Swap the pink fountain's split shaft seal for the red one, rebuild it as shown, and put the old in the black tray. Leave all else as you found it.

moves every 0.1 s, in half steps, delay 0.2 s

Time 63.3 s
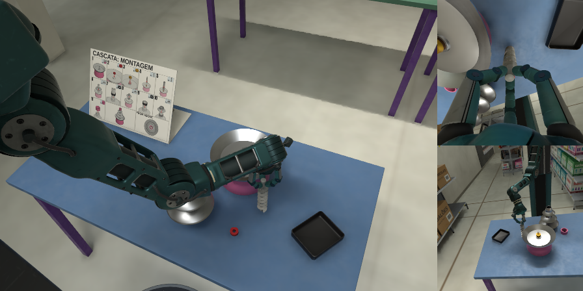C549 R520723402500600499510499400011t500485652i511507652m488507652e465652355

hold
R500500500500498500500t500511494i486491491m514491492
Rt500504498i495497497m505497497
Rt500499500i501500500m499500500
R500498500t500499500m499501500
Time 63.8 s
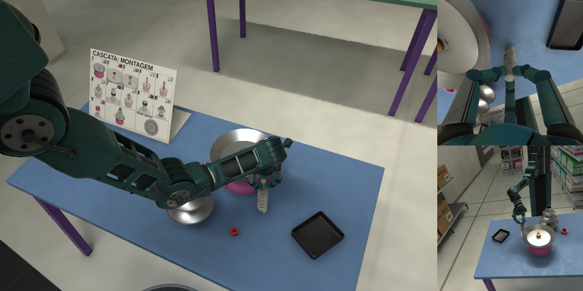C549 R520723402500600499511499401012t500485652i511507652m488507652e465652355

R500490500t500498500i501501500m499501500
R501478498t500498500i502501500m498501500
R501466498t500494500i506504500m494503500
R500458500500502500500t500491500i509505500m491505500
R499456504500504500500t500493500
R498454508500508500500
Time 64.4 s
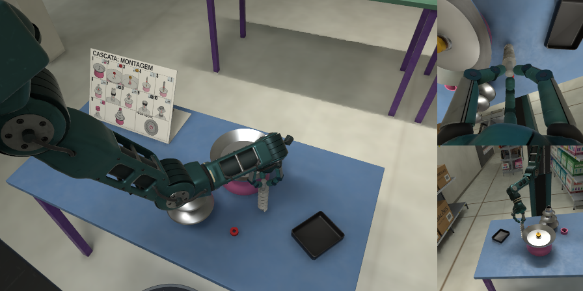C549 R521720402500600499511499401017t500482652i514508652m486508652e464652354

R493440517499512502500
R488422526499514502500
R483410535500514500500
R481410540500514500500t500497500i503502500m497501500
R480412544500514500500t500495500i505503500m496503500
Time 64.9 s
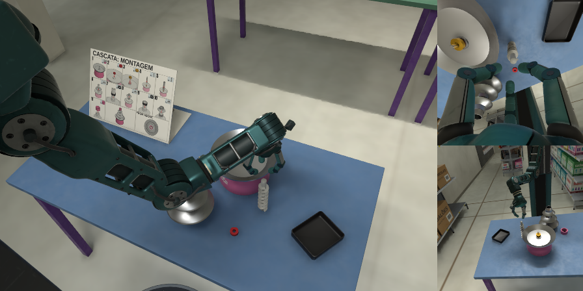C549 R519703405500600500502500400036t500474652i522513653m477513652e463653355

R481412549500514500500
R478416558499514502500
R476422566499516502500
R473436575498516499500
R471458581500516500500
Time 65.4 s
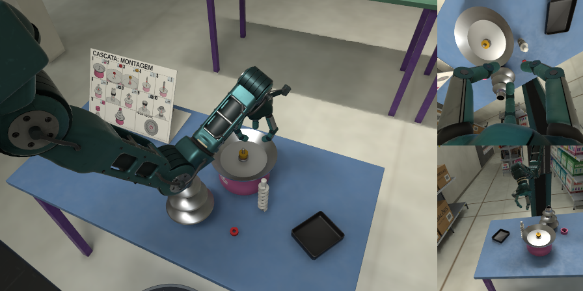C549 R514680418500600500489500401045t500469652i527516653m473515652e465649364

R470492577500514500500
R476518566500512500500
R485528542500508500500
R494524519502506499500
R500514506
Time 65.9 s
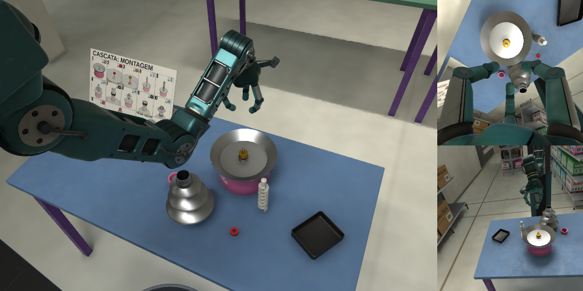C549 R507672438500600499475499403046t500469652i527516653m473516652e464643376

R500504500
hold
hold
hold
hold
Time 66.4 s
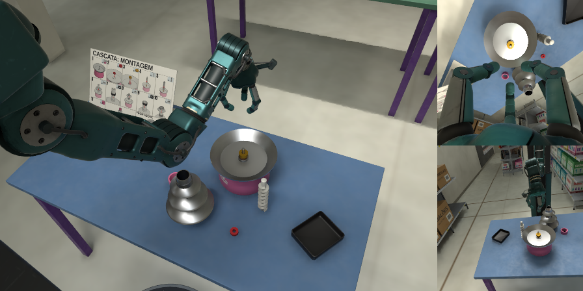C549 R506676440500600500473500404046t500469652i527516653m473516652e463644377

R502502501
hold
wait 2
R500502500
R500510500e501510502
R500524500e501522502
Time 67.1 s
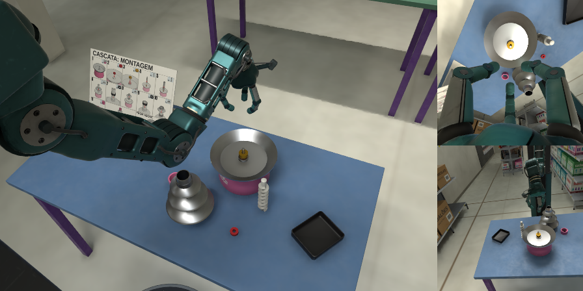C549 R506676440500600500473500404046t500469652i527516653m473516652e463644377

R500534500e501534502
R500544500e500540500
R500554500e498544499
R500550500e500542500
R498542499e499540502
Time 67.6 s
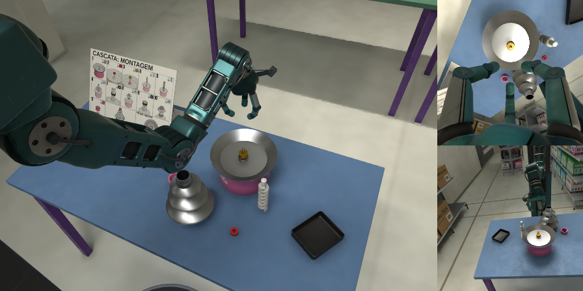C549 R506683440500600500473500404046t500469652i527516653m473516652e463650377

R500538500500500500500e499538502
R500538500e501538502
R500538500e501540502
R500540500e500542500
R500540500e500542500
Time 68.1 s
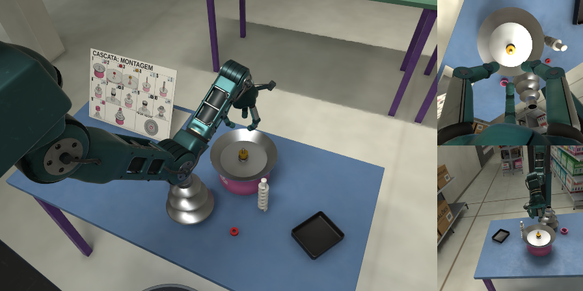C549 R506695440500600499473499404046t500469652i527516653m473516652e462661376

R500540500e500540500
R500538500e500540500
R500542500e500540500
R500540500e500540500
R498538499e500540500
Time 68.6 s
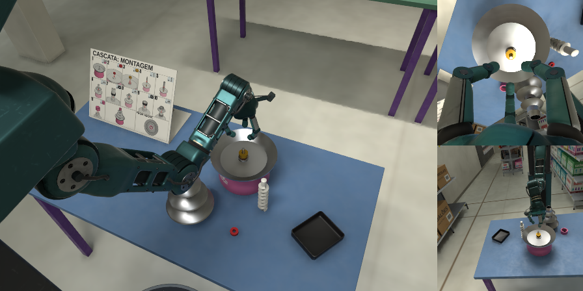C549 R506706440500600500473500404046t500469652i527516653m473516652e462673376

R500538500e500540500
R500540500e500540500
R500534500e501538502
R500522500e503532503
Re503518503
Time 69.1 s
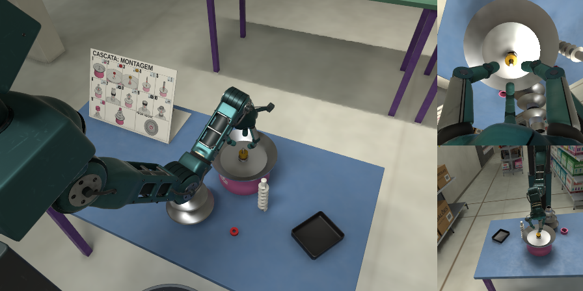C549 R506717440500600499473499404046t500469652i527516653m473516652e462683376

hold
hold
hold
hold
R500504500500506500500
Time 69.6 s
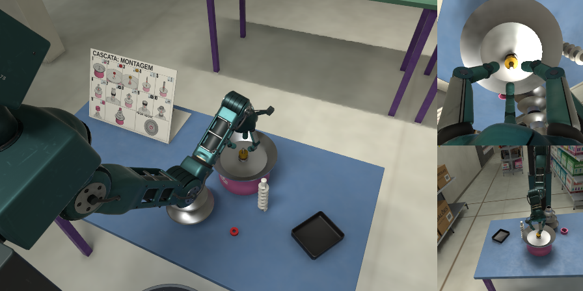C549 R506720440500600500473500404046t500469652i527516653m473516652e463688377

R499508498500516500500
R499512498500524500500
R499514496500528500500
R499524496500520500500
R501534498500510500500
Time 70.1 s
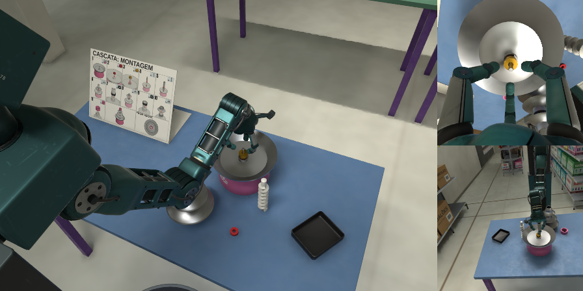C549 R506722440500600499461499408046t500469652i527516653m473516652e462689376

R501538498
R500536500500502500500
R500526500
R500516500t500502500i497498500m502499500
R500510500t500508500i493496500m507496500
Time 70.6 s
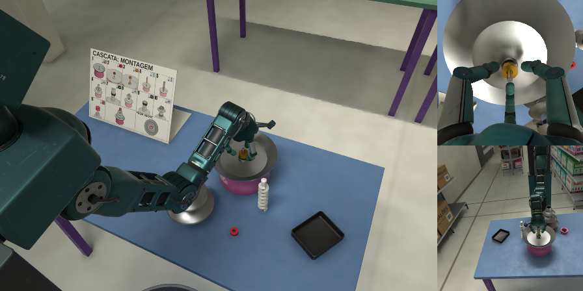C549 R506730440499600499454499411046t500469652i527516653m473516652e459691375

Rt500511500i490494500m510494500
Rt500505498i492496497m508496497
Rt500499500i498499500m501499500
Rt500503499i496498499m503498499
Rt500513496i486492494m514492494
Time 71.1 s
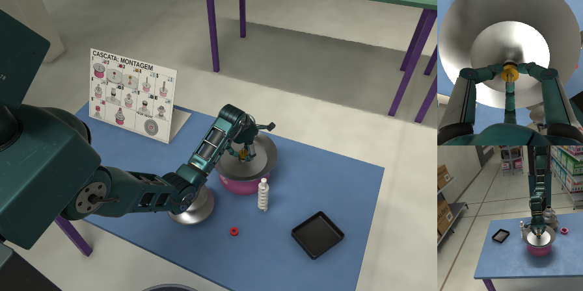C549 R506732440499600499454499411030t500476652i520511652m481511652e459691374

R498500499500492500500t500519493i478487488m522487489
R498500499500454500500
R499500498498412499500m519489489
R499500498500392500500t500518492i478487487m520488488
R498500499499388502500t500520491i475486485m523487486
